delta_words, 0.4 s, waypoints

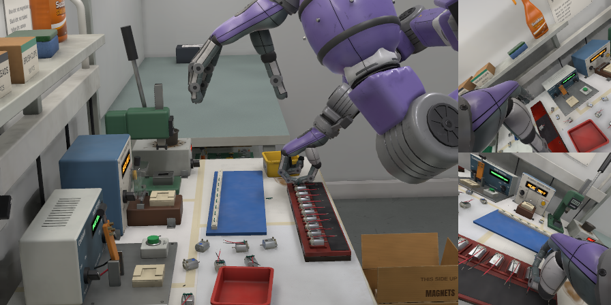R 145 535 1532, -4 99 -13, -99 -3 11, 0, tips 18 39 106, 20 52 108, 7 44 67, -10 41 60. L 10 200 985, 0 100 0, 100 0 -5, 96, tips 15 12 123, 21 -106 124, 4 -106 125, -13 -107 122. Base. Camera 570, -1 28 96, 100 3 0

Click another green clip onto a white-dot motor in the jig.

R down 1 near 2t500503499i500497498m500500500r500500501 L right 0 B500500500
